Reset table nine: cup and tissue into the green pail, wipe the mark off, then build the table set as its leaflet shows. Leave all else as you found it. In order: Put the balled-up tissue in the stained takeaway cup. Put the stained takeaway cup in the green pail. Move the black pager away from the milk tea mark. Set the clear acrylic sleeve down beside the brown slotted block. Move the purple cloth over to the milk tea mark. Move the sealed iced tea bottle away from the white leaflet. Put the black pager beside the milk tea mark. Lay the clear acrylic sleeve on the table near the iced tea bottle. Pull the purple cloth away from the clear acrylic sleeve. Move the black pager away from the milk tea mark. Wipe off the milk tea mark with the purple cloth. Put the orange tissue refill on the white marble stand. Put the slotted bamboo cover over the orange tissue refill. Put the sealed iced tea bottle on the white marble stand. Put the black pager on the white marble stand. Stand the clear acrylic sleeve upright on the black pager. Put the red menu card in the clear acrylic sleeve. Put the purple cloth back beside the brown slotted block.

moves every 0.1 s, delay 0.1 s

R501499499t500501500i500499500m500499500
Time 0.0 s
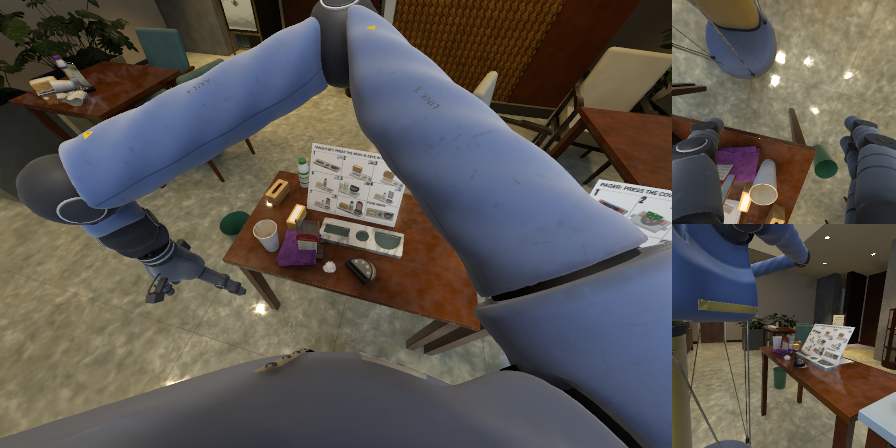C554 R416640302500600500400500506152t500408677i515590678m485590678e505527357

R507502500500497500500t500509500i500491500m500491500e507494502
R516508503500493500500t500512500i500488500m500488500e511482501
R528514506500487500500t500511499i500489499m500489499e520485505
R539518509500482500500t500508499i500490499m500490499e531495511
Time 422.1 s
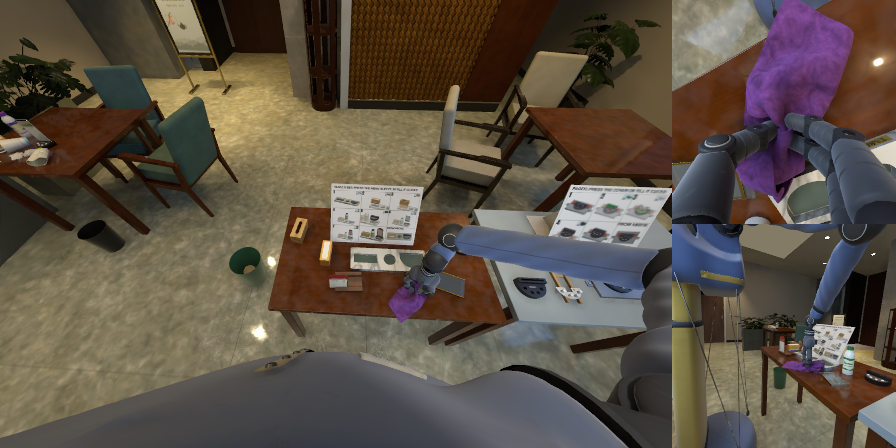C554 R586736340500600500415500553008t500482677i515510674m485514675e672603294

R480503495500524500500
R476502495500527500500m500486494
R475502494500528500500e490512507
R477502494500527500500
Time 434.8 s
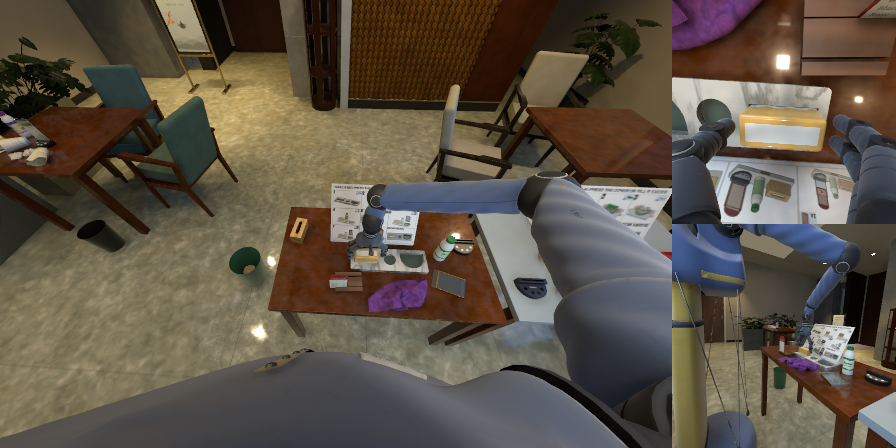C554 R535726376501600502400501505131t500422676i515576678m485576678e628598342

R488464502500497500500
R472471505500489500500
R457482507499481499500e466489523
R449490508499478499500e453478531
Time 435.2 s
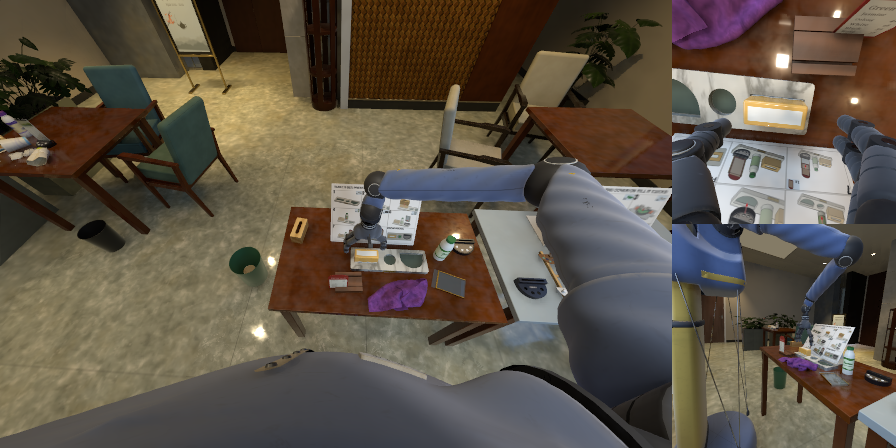C554 R531713377500600503400500501139t500419676i515580678m485580678e626590347

R448491510499477500500e451477529
R449493510499477500500e454487522
R450495511500477500500e453495518
R451497514500477500500e451496516
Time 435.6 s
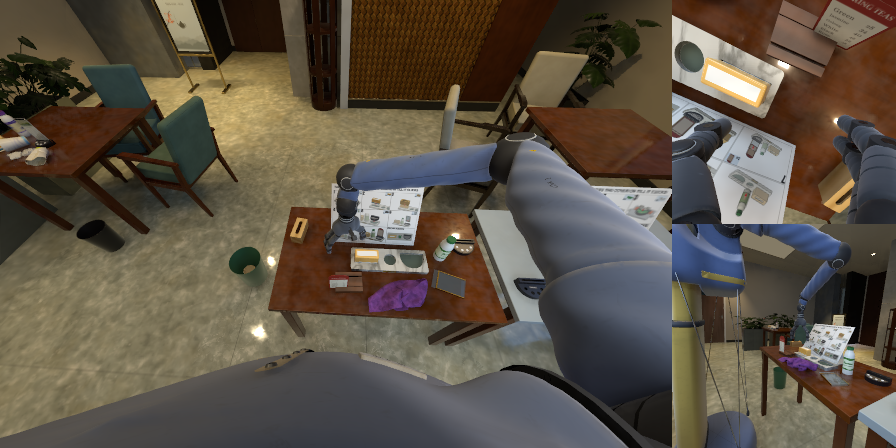C554 R507709381500600501407501463139t500419676i515580678m485580678e605583358

R452500517500477500500
R453503521500477500500
R454506524500478500500
R456508527501478500500
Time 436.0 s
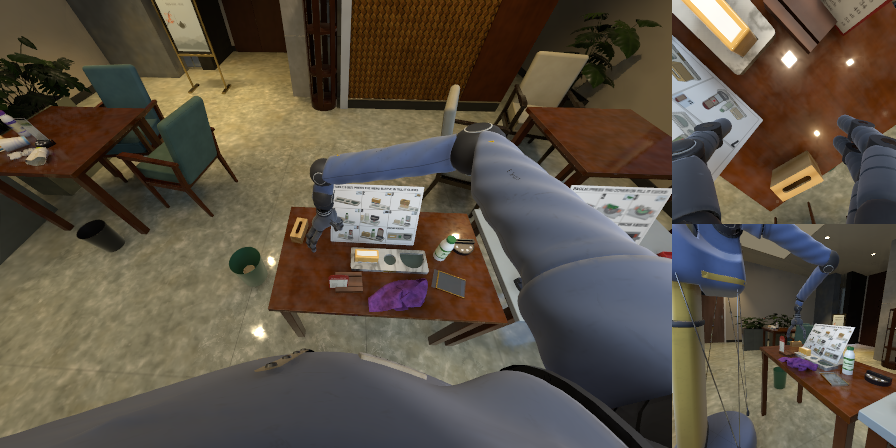C554 R486710389500600500426500433139t500419676i515580678m485580678e582581365

R459510529501478500500e452507502
R461512530501478500500e449508500
R463514530501479500500e445504499
R465513529501481500500e447504496
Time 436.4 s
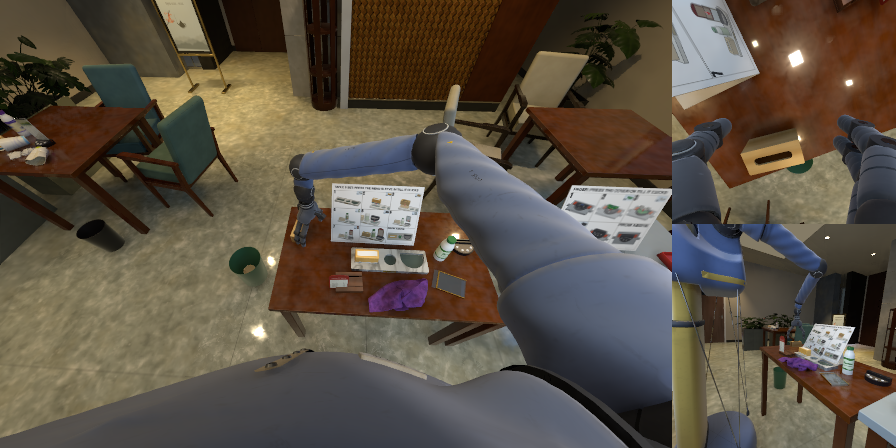C554 R469715402500600500453500412139t500419676i515580678m485580678e560583366

R469511526501483500500e450506494
R476508519501487500500
R484506512501491500500
R493502506
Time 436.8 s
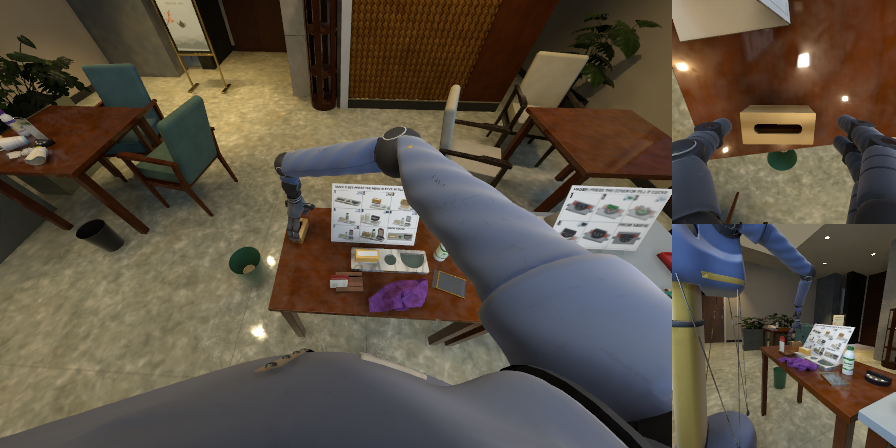C554 R455720413500600499477499403139t500419676i515580678m485580678e539584364

R499500501502499501500
hold
R500499499
R499500499500500500500
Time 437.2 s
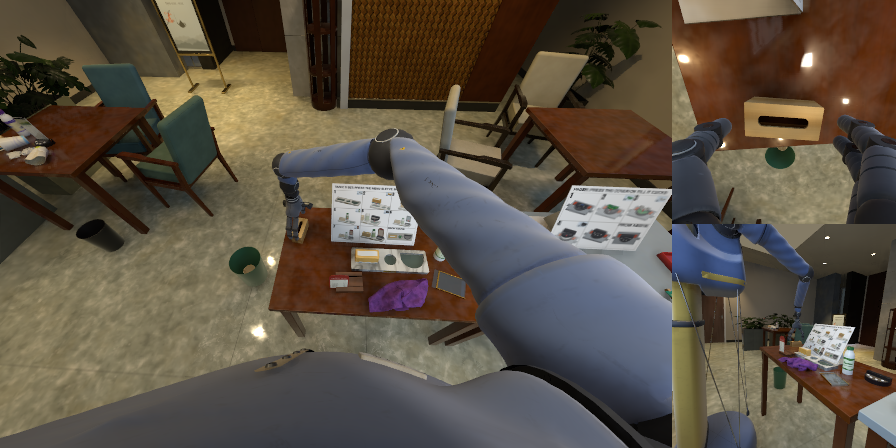C554 R454721415500600500481500402139t500419676i515580678m485580678e536584364

R500510500
R501519500
R500521500
R500518500
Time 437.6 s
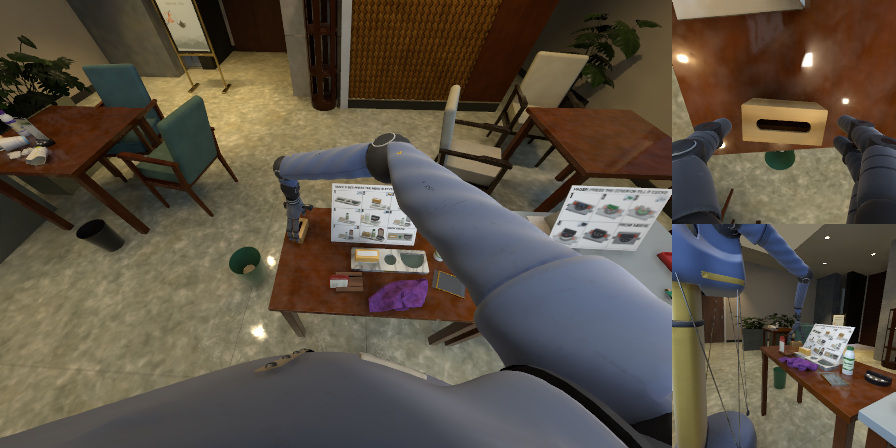C554 R454726415500600500481500402139t500419676i515580678m485580678e534588363

R501510499
R501502499
hold
hold
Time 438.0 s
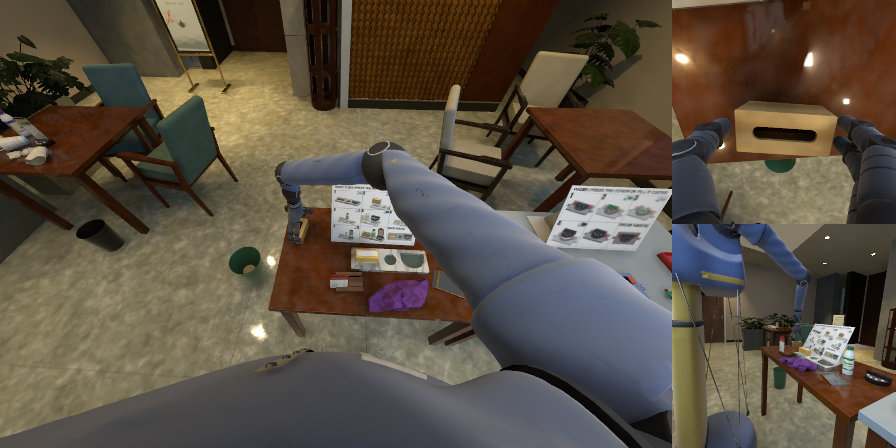C554 R454731415500600500481500402139t500419676i515580678m485580678e532591361

hold
hold
R500499499
R501499499
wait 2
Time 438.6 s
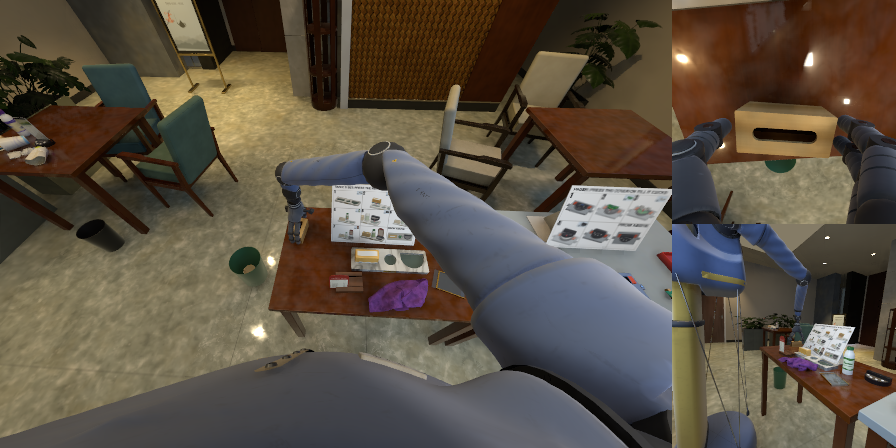C554 R454731415500600500481500402139t500419676i515580678m485580678e533591361

hold
Rt500506500i500496500m500496500
hold
Ri500496500m500496500
Rt500502500i500496500m500496500
Ri500496500m500496500
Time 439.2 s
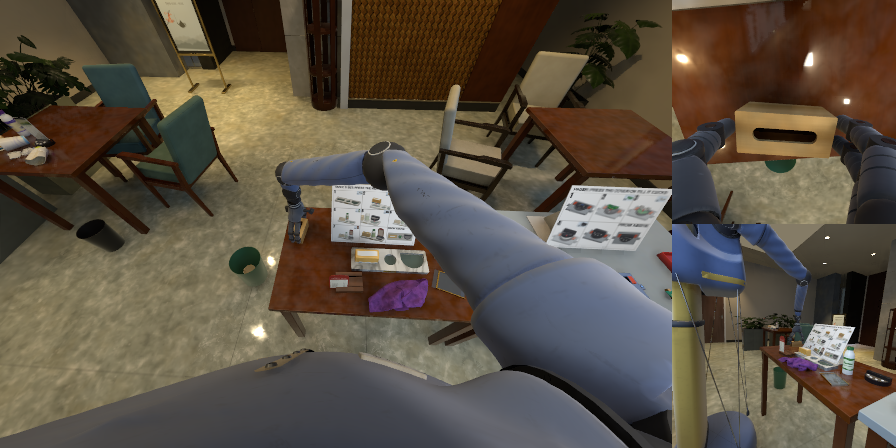C554 R454731415499600500481500402128t500425676i515575678m485575678e533591361

Rt500502500i500496500m500496500
Rt500503500i500496500m500496500
Rt500503500i500496500m500496500
Rt500503500i500496500m500496500
Rt500503500i500496500m500496500
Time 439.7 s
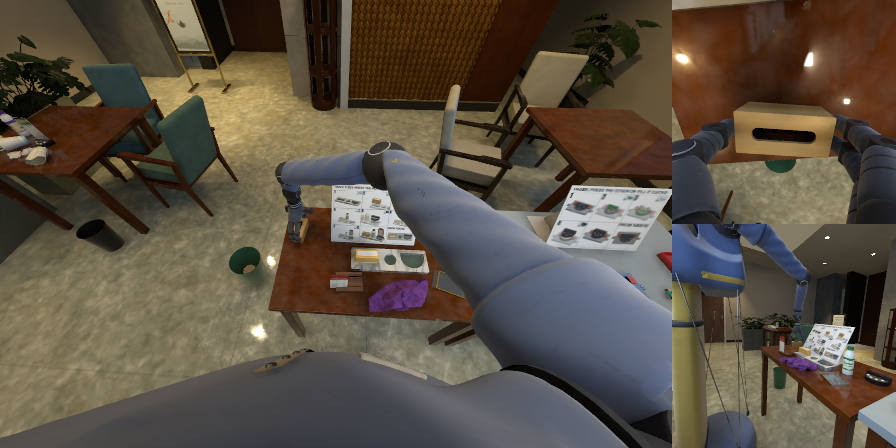C554 R454731415499600500481500402120t500428677i515570678m485570678e533591361

Rt500498500i500501500m500495500
Rt500507502i500494501m500494501
Rt500518502i500487501m500487501
Rt500528501i500480501m500482501
Rt500526500m500482501
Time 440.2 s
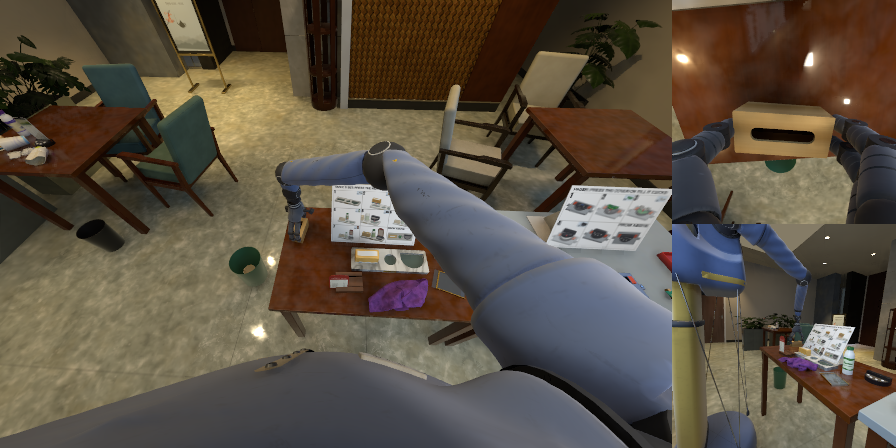C554 R454731415500600500481500402116t500429677i515568679m485567678e533591361

Rt500527499i500479500m500479500
Rt500526500
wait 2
R500488499
R502477497500502499500
R512472489500507499500
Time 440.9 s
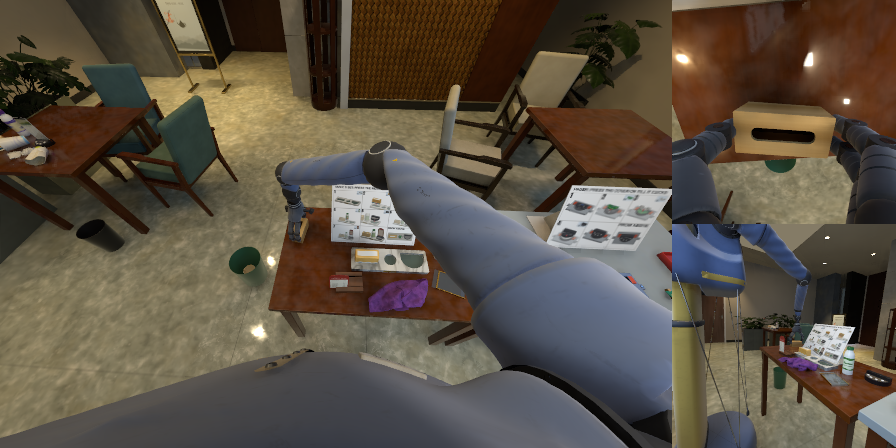C554 R454729415499600500481500402114t500430677i515567678m485567678e534590362

R522473478500513500500
R532475472499518500500e553490507
R536477469499520500500e552492505
R537479468499520500500
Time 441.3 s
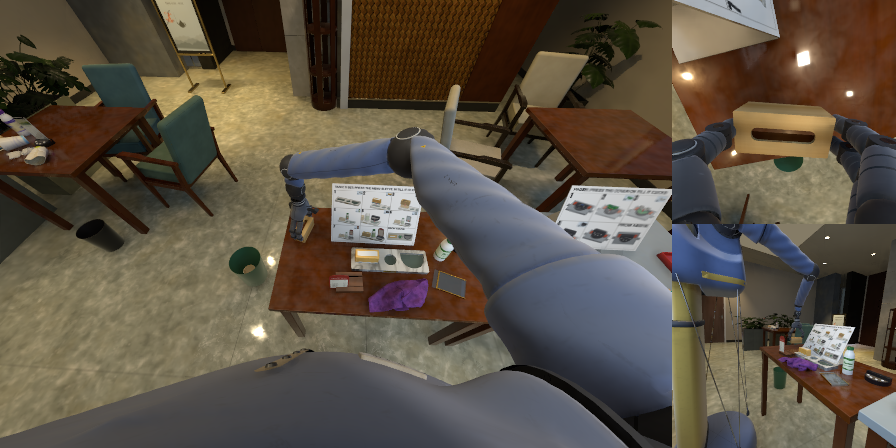C554 R463718408500600501464501407114t500430677i515567678m485567678e551584366

R537481467499521500500
R538482469498522500500
R540484470498522500500
R543487473499522500500e549500492
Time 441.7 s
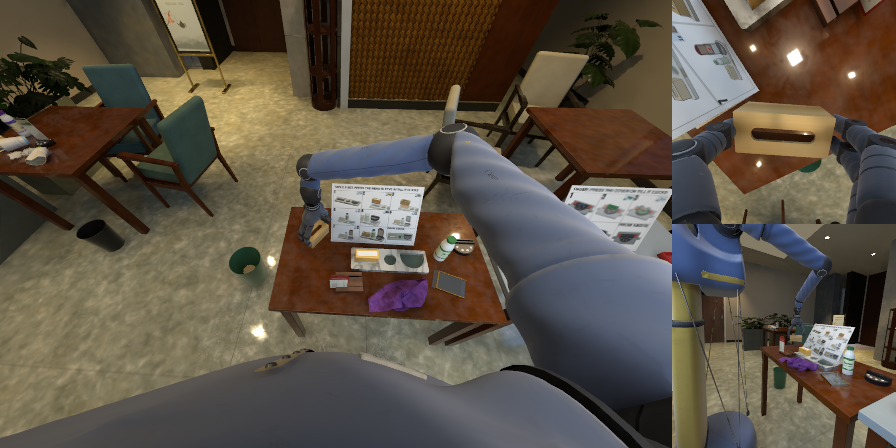C554 R479709394500600501436501423114t500430677i515567678m485567678e575582365

R544489476499522499500e547496491
R547492478498523499500e544486492
R548496481499523500500e544487490
R550498485499523500500e548495485
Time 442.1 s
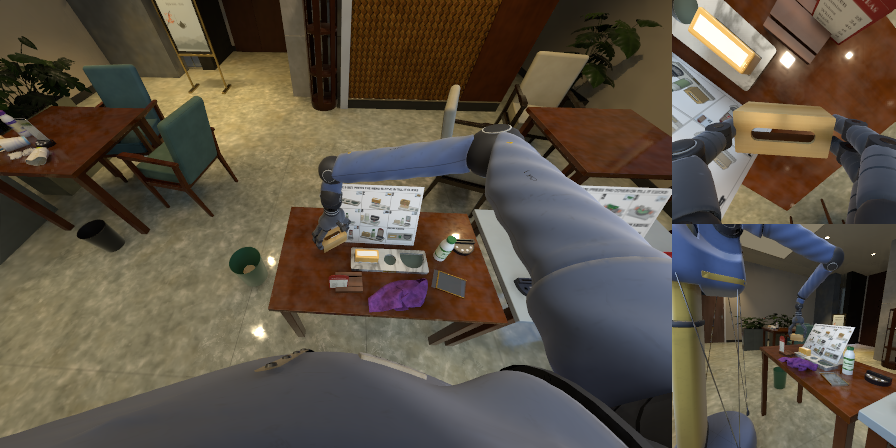C554 R496705385500600501417500445114t500430677i515567678m485567678e597579362

R551501487499523500500e548503481
R551502489499522500500e547503479
R549503489499521499500
R542504491499519499500
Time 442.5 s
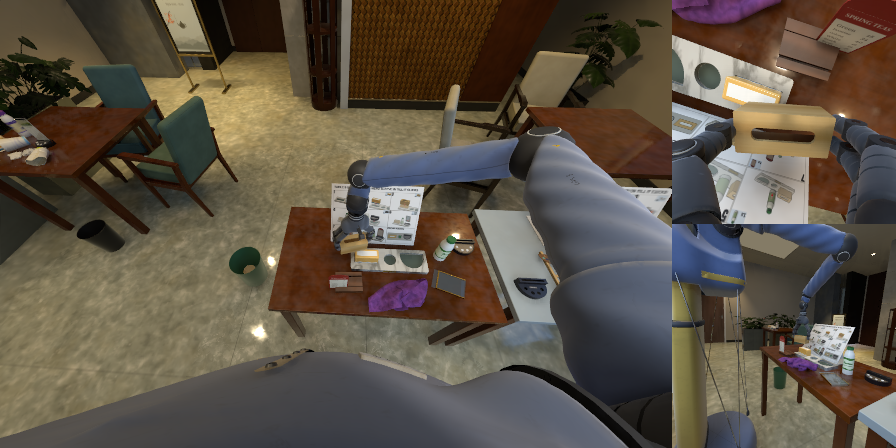C554 R521705379499600500402500481114t500430677i515567678m485567678e618578354

R532505493499515500500
R518510496500508500500
R506513498500503499500
R500509499
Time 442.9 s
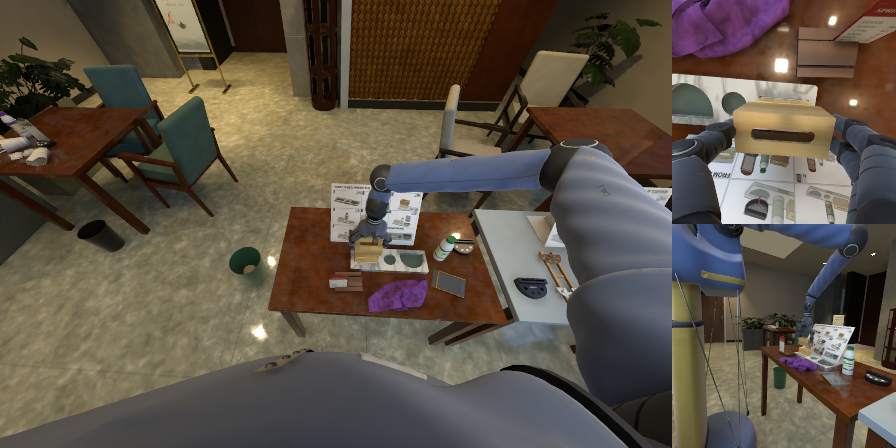C554 R535709377499600500400499503114t500430677i515567678m485567678e630581347

hold
hold
hold
hold
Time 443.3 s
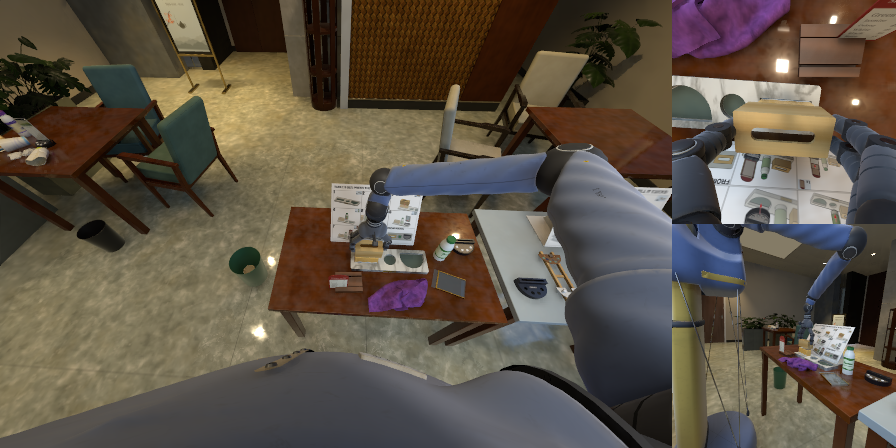C554 R536711376500600499400500504114t500430677i515567678m485567678e630582346

hold
hold
R497498499
hold
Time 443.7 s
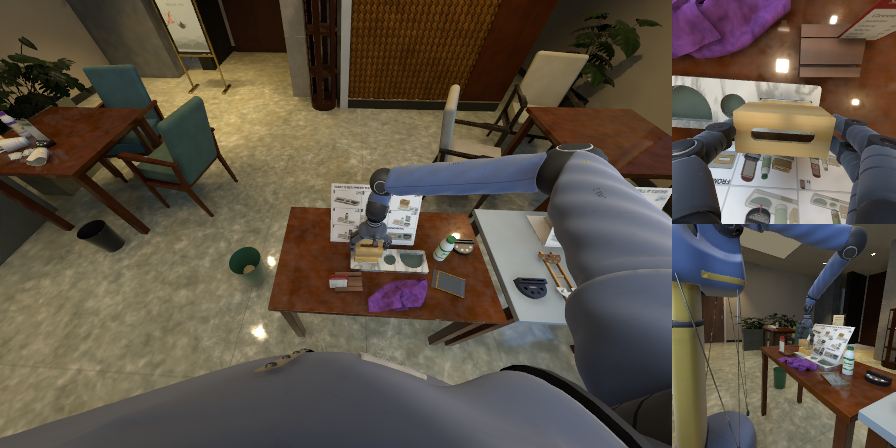C554 R536711376500600500400500504114t500430677i515567678m485567678e630582347

hold
hold
R499504499
R498509498501499500500
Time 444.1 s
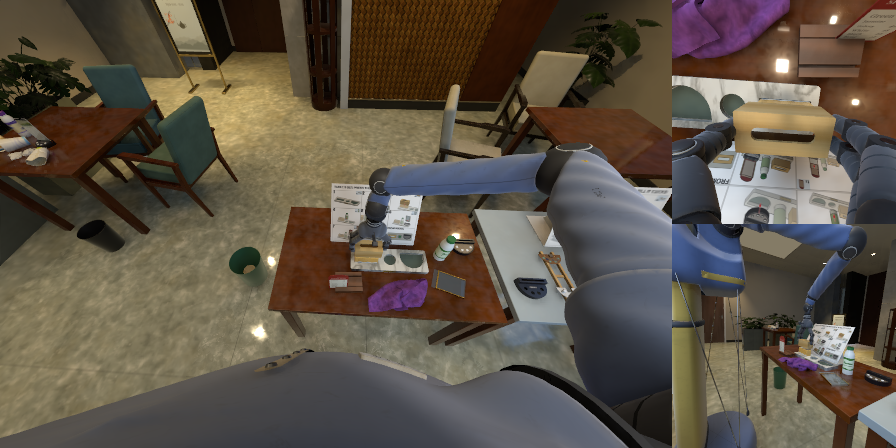C554 R536711376500600500400500504114t500430677i515567678m485567678e630582347

R498511498
R498512498
R499516498e496508500
R499520499
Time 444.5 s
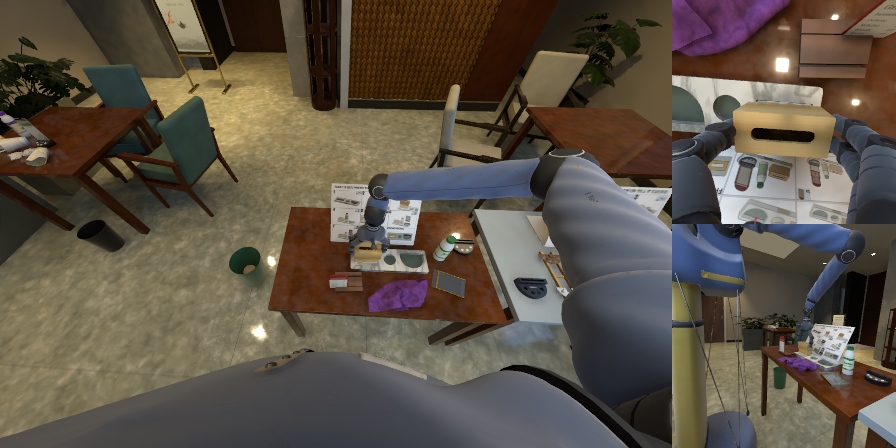C554 R535717376500600500400500503114t500430677i515567678m485567678e629586346

R499519500
R499517499
R499509499
R499502499
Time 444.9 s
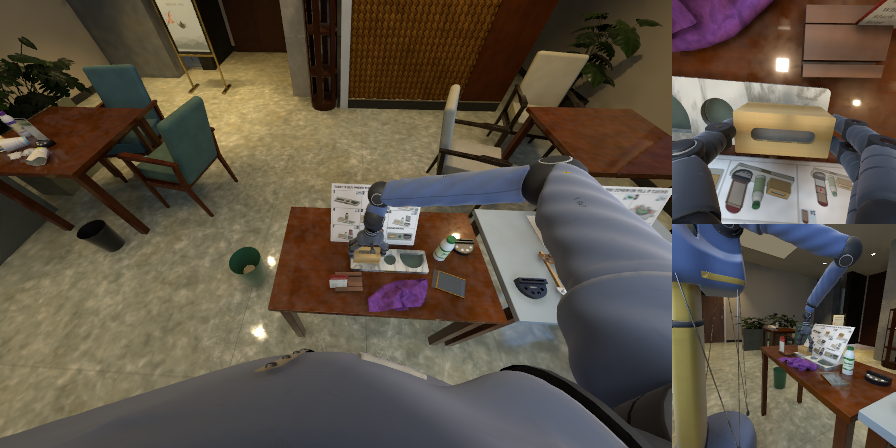C554 R535726376500600500400500503114t500430677i515567678m485567678e627590346

hold
hold
R499498499t500520501i500484501m500484501
R499497499t500507501i500495501m500495501
R499497499t500499500i500501500m500501500
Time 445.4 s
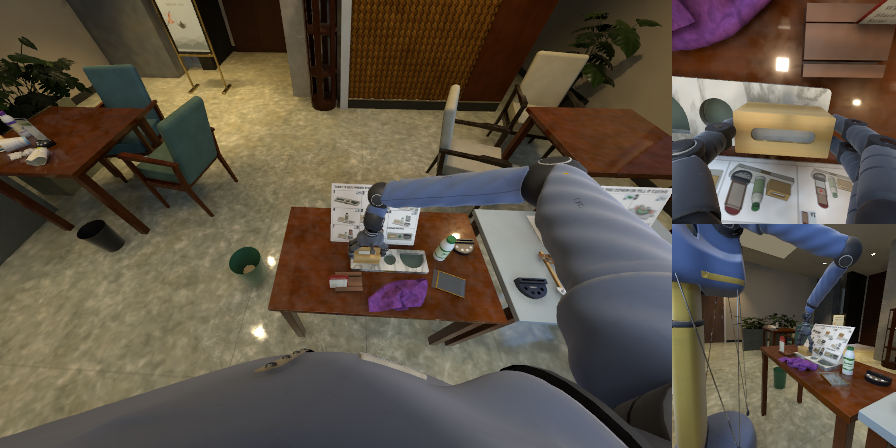C554 R535726376500600500400500503115t500430677i515567678m485567678e627591346

Rt500498500i500502500m500502500
Rt500497500i500503500m500503500
Rt500497500i500504500m500504500
Rt500491500i500511500m500511500
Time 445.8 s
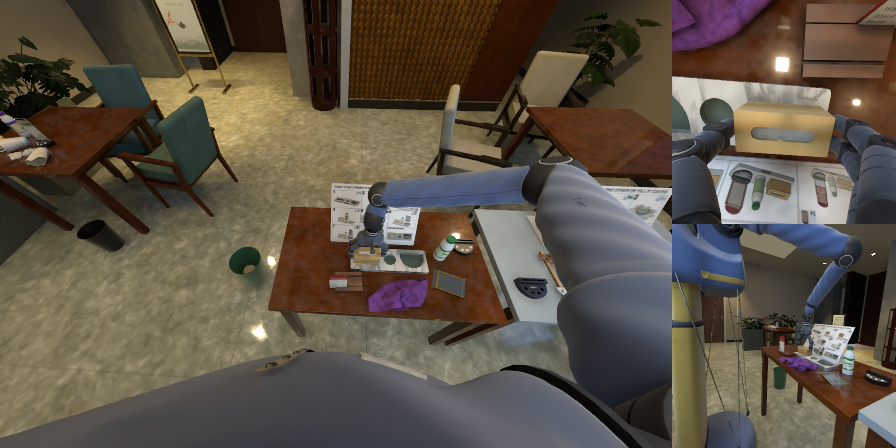C554 R535725376500600500400500503121t500427677i515570678m485570678e627591346

Ri500509500m500509500
hold
hold
R499497499t500501500
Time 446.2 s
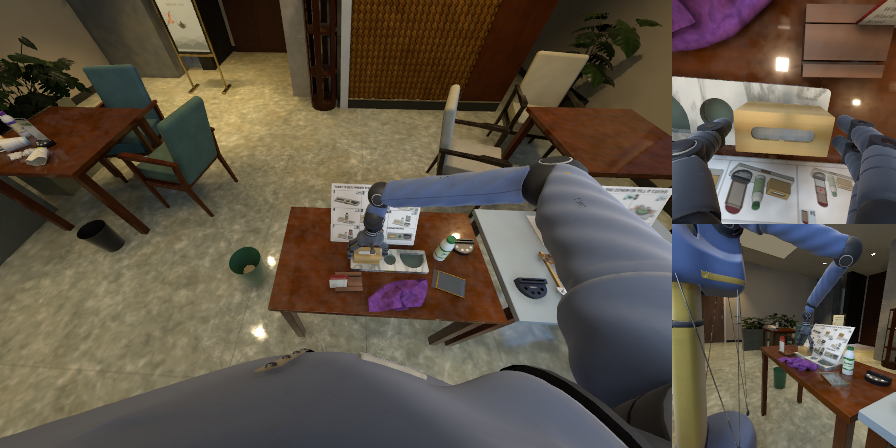C554 R535725376500600500400500503139t500418677i515580678m485579678e627591346

R499487499t500515500i500492500m500491500
R502476499t500513500i500489500m500489500
R514469500500501500500i500489500m500489500
R529468501500502500500t500504500i500489500m500489500e526476490
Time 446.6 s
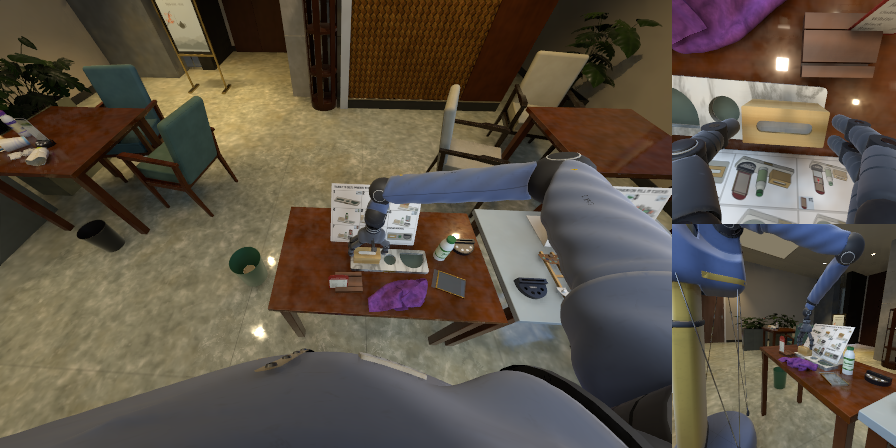C554 R537719376500600501400500503118t500431677i515571678m485571678e629588346

R540469502500503500500t500503500i500489500m500489500
R546472502499503500500t500504500i500489500m500489500
R547473502499502500500t500506500i500489500m500489500
R548474502499503499500t500508500i500489500m500488500
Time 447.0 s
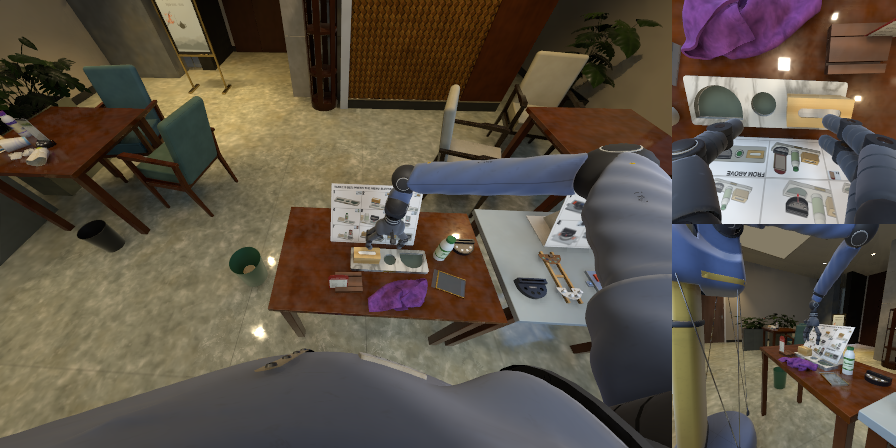C554 R555706377500600501400500507101t500435677i515559678m485558678e643578339

R548476502499503499500t500508500i500490500m500495500e533479475
R549478502500503499500t500509500i500495500m500495500e532480473
R551481502500503500500t500508500i500496500m500497500e531485470
R552485501499503500500t500508500e530487469
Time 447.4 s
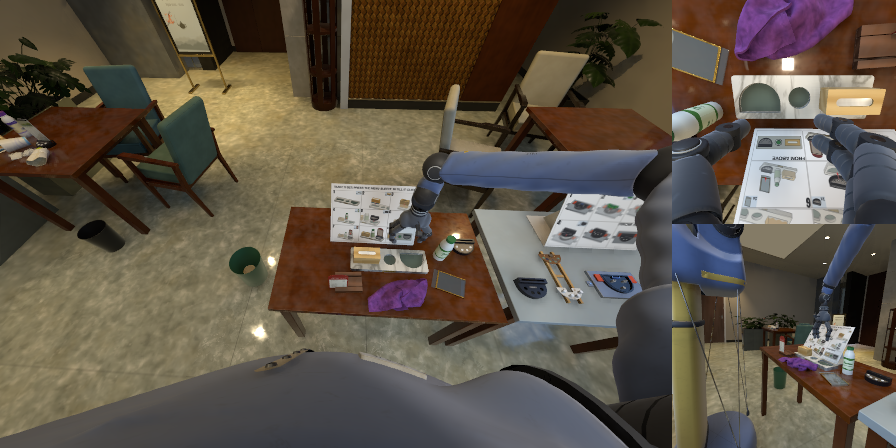C554 R577696379500600501401500512082t500445677i515549678m485550678e658569327

R553489502499503499500t500503499i500494499m500494499e526490471
R553493502500503499500t500502500i500499500m500499500e524492471
R553497502500503500500t500505500i500497500m500496500e522494471
R553499502500503499500t500502500i500502500m500501500
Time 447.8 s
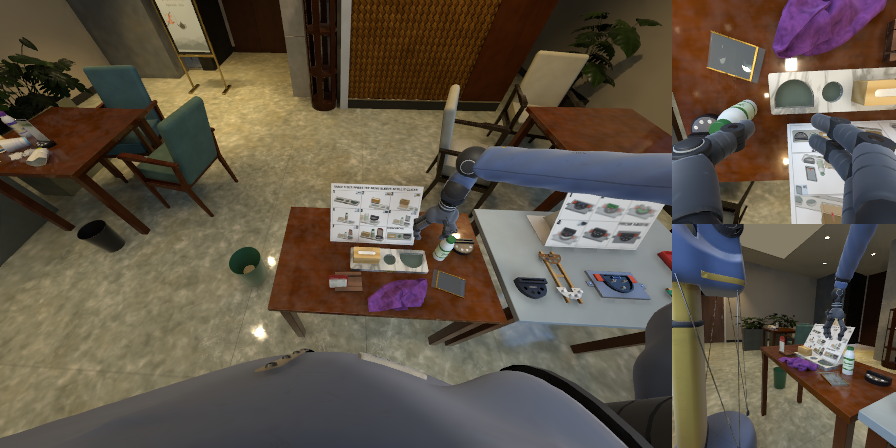C554 R600692380500600500401500516073t500450677i515545678m485546678e670563314

R550499502500503499500m500501500
R546501501500503499500
R534503501t500499500
R520505500500501500500
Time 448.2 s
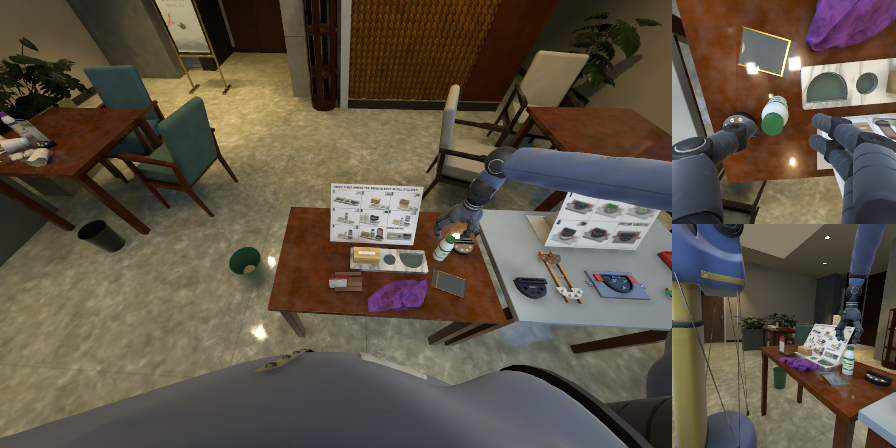C554 R620693381500600499402500520072t500452677i515546678m485546678e678562302

R509503500
hold
R498498499501500499500
hold
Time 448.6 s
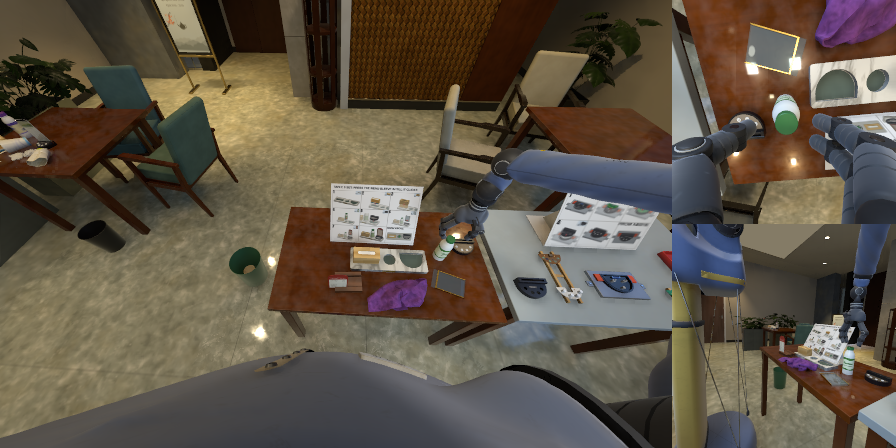C554 R625695382500600499402500521072t500452677i515547678m485546678e679563300

R499498498
hold
hold
R499507500e497502505
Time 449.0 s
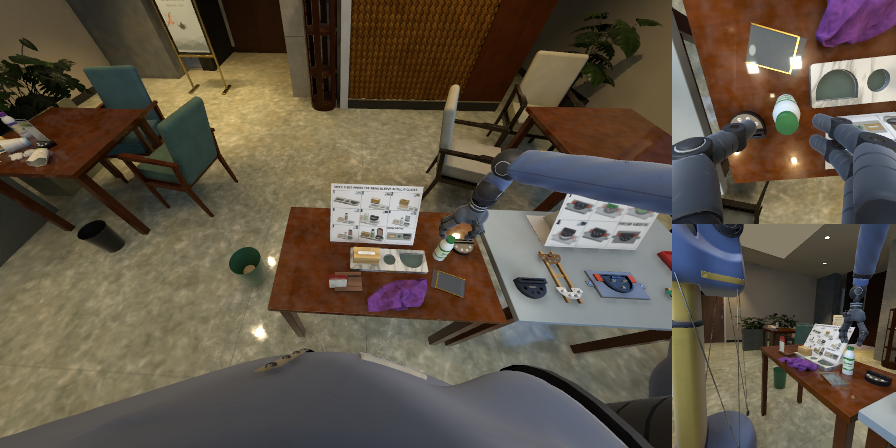C554 R626695381500600500402500521072t500452677i515547678m485546678e679563300

R498516500
R498523500
R499526499
R499526500
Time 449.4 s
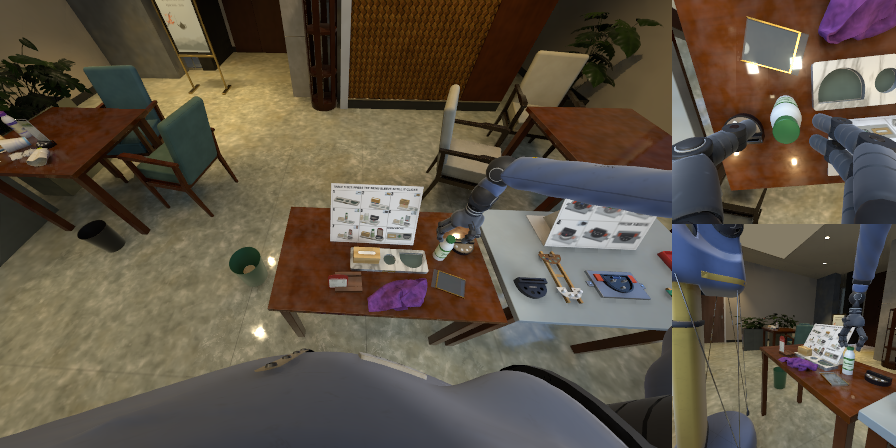C554 R625702382500600500402500521072t500452677i515547678m485546678e678565302

R499525499
R499520500
R499515499e495507506
hold
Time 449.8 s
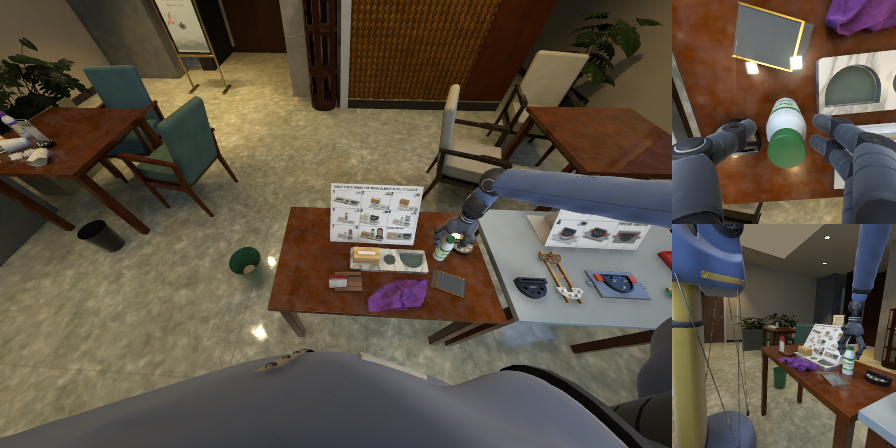C554 R625713382500600499402500521072t500452677i515547678m485546678e675571304

R498500499
hold
hold
Rt500504500i500496500m500496500
Rt500505500i500495500m500495500
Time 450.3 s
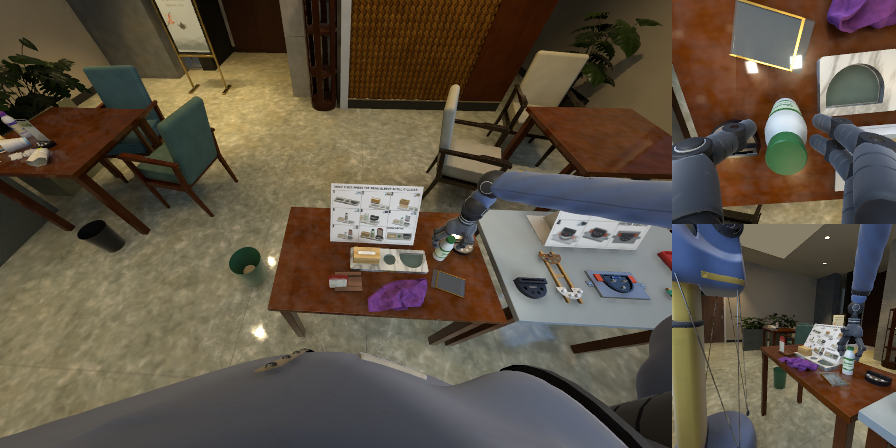C554 R625715382500600500402500521072t500452677i515547678m485546678e675571305

Rt500505500i500495500m500495500
Rt500505500i500495500m500495500
Rt500505500i500495500m500495500
Rt500505500i500495500m500495500
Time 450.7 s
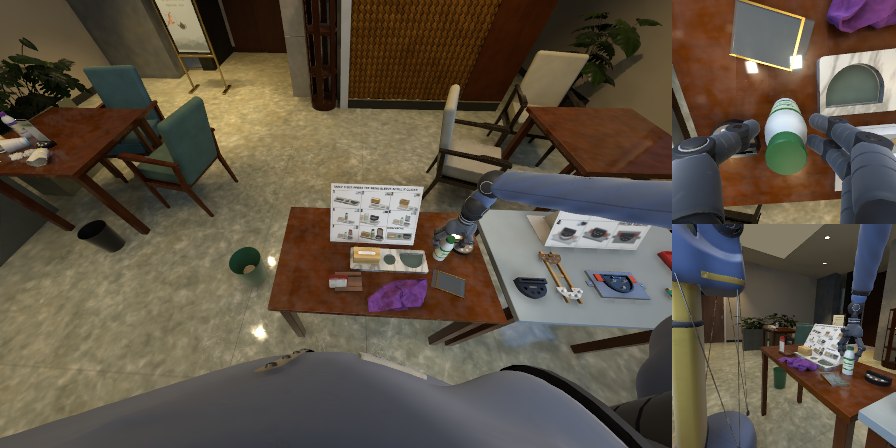C554 R625715382500600500402500521062t500457677i515542678m485541678e675571305

Rt500505500i500495500m500495500
Rt500505500i500495500m500495500
Rt500505500i500495500m500495500
Rt500505500i500495500m500501500
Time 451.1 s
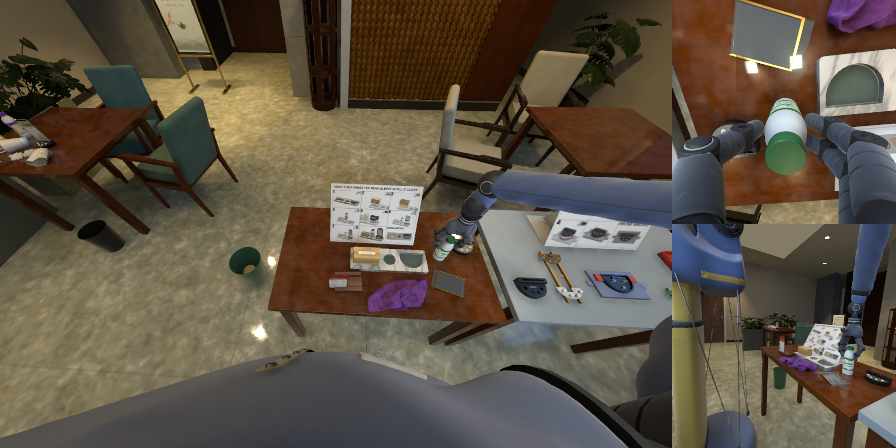C554 R625715382500600500402500521052t500462677i515537678m485537678e675571305

Rt500505499i500497499m500496499
Rt500513496i500490497m500489497
Rt500521493i500483495m500482495
Rt500523492i500482495m500481495
R499498499t500523492i500481495m500480495
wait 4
R499497499
hold
hold
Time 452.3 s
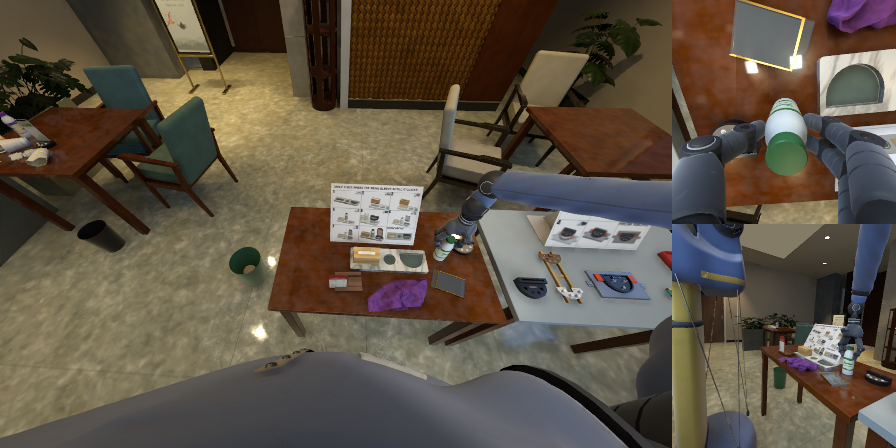C554 R625715382500600500402500521045t500466676i515534678m485535678e675571305

R499487499
R496476499500501500500
R484471498500506500500
R470471496500512500500
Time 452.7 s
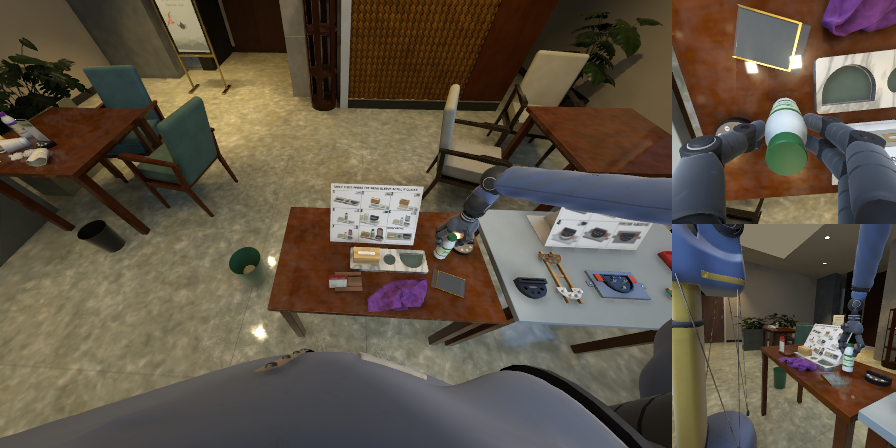C554 R625711382500600500402500521045t500466676i515534678m485535678e676569304

R460473494499516500500
R455476495499518500500e490497516
R452481495500519500500e487500519
R450485495500520500500e485503521
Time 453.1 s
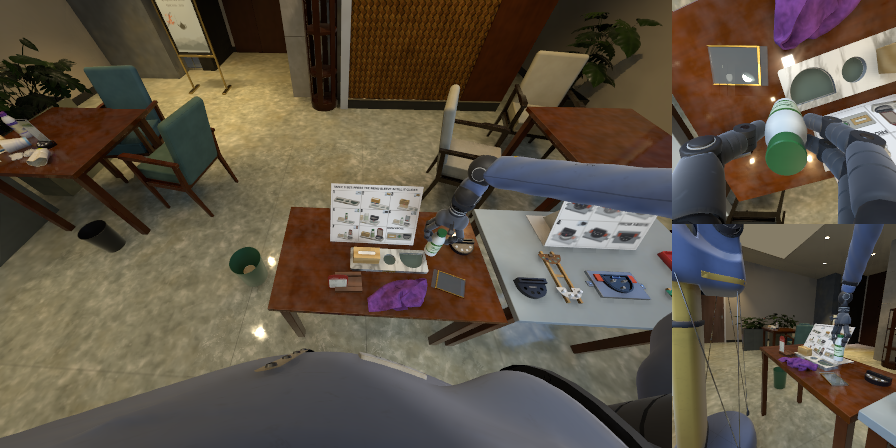C554 R607699380500600500411500546045t500466676i515534678m485535678e674567307

R450493493499520500500e482508523
R449500494500520500500e479513524
R450509493500520500500e477517524
R452515493500519501500e476519523
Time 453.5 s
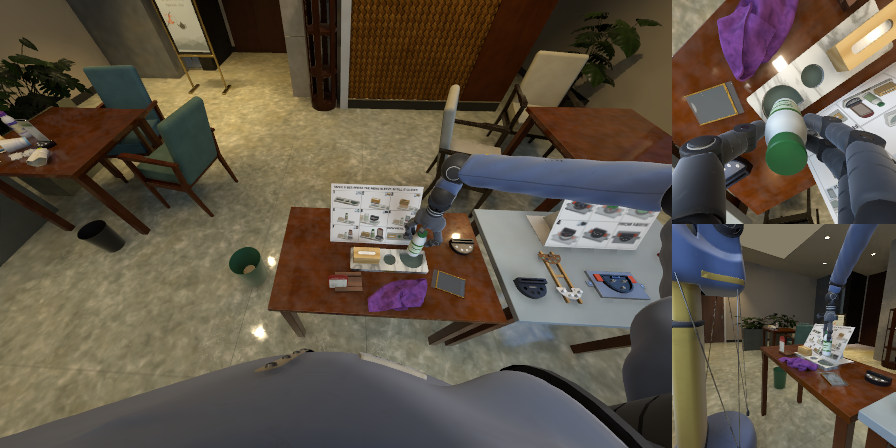C554 R585698378500600500429500571045t500466676i515534678m485535678e666570317

R457516494500517500500
R462515495500515500500
R471511495500512500500
R480506496500508501500
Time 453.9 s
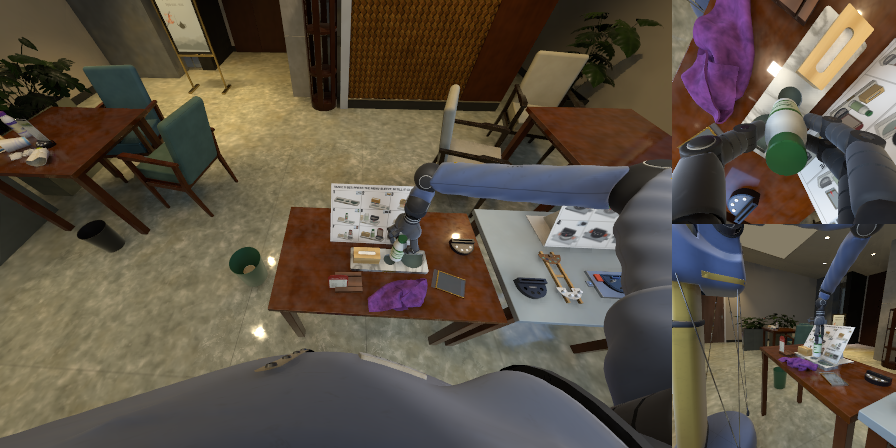C554 R569705375501600499447501585045t500466676i515534678m485535678e656578327

R490502498
R497499499
hold
hold
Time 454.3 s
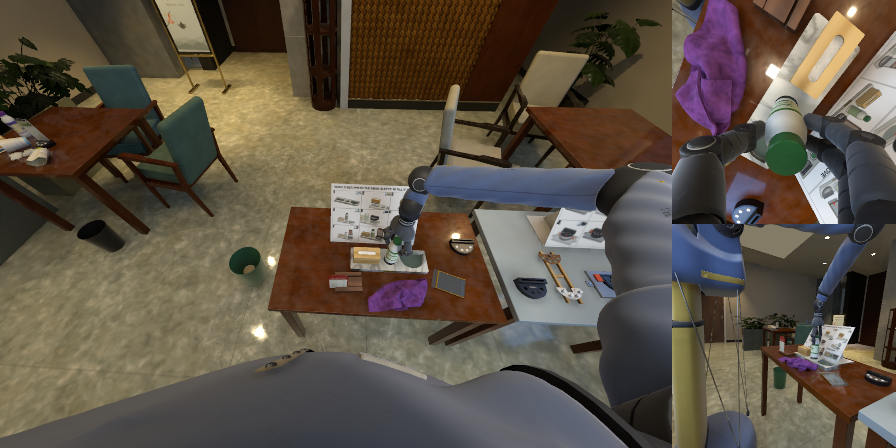C554 R564708375500600499454501589045t500466676i515534678m485535678e653581329

R497502499501500499500
R496506499
R497507499
R498507499
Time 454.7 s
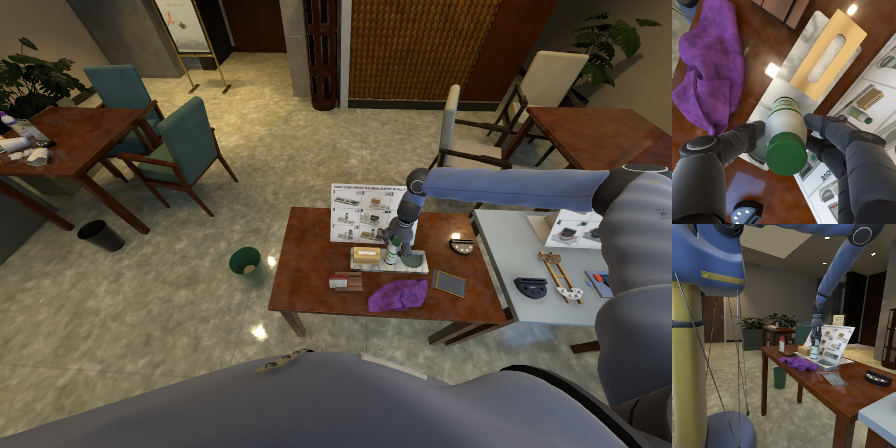C554 R564709375500600500454500589045t500466676i515534678m485535678e652583330

R499507499
R499506499
R499503499
hold
